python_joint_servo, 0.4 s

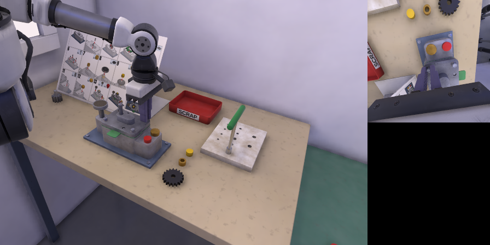R joints -65 102 98 128 86 76 27, 622 19 101, 0 1 -100, -100 -3 -1, 9. Torso joints 677. Base. Camera 124 -335 517, 74 34 -58, 46 -88 7
arm.servo_j([-1.141, 1.788, 1.718, 2.228, 1.493, 1.325, 0.477])
arm.gripper.move(0.009)
torso.move(0.677)
base.move(0.000, 0.000, 0.000)

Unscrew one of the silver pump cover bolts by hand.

arm.servo_j([-1.139, 1.824, 1.735, 2.227, 1.465, 1.290, -0.404])
arm.gripper.move(0.008)
